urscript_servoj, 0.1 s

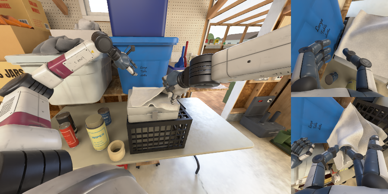R joints 141 -7 58 91 74 16 49, 542 251 1239, 53 68 -50, 12 -65 -75, 0, tips 0 -8 145, 23 84 143, 0 5 147, -23 84 143. L joints 134 83 79 104 87 73 -103, 555 482 1275, 74 -4 -67, -41 -82 -40, 31, tips 0 18 145, 23 -31 146, 0 -31 147, -23 -31 146. Torso joints 248. Head 38 28. Camera 125 56 1420, 69 55 -47, 62 -79 0
servoj([2.4561, -0.1143, 1.0093, 1.5923, 1.2947, 0.2739, 0.8566]) # right
rq_move(255) # right
set_thumb([0.000, -0.008, 0.145]) # right
set_index([0.023, 0.084, 0.143]) # right
set_middle([0.000, 0.005, 0.147]) # right
set_ring([-0.023, 0.084, 0.143]) # right
servoj([2.3356, 1.4467, 1.3815, 1.8190, 1.5204, 1.2682, -1.8043]) # left
rq_move(192) # left
set_thumb([0.000, 0.018, 0.145]) # left
set_index([0.023, -0.031, 0.146]) # left
set_middle([0.000, -0.031, 0.147]) # left
set_ring([-0.023, -0.031, 0.146]) # left
set_torso([0.248])
set_head([0.6675, 0.4901])

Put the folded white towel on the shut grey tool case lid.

servoj([2.4464, -0.1090, 1.0156, 1.6000, 1.2650, 0.2838, 0.8765]) # right
set_thumb([0.000, 0.020, 0.128]) # right
set_index([0.023, 0.089, 0.140]) # right
set_middle([0.000, -0.035, 0.118]) # right
set_ring([-0.023, 0.089, 0.140]) # right
set_index([0.023, -0.032, 0.147]) # left
set_ring([-0.023, -0.032, 0.147]) # left
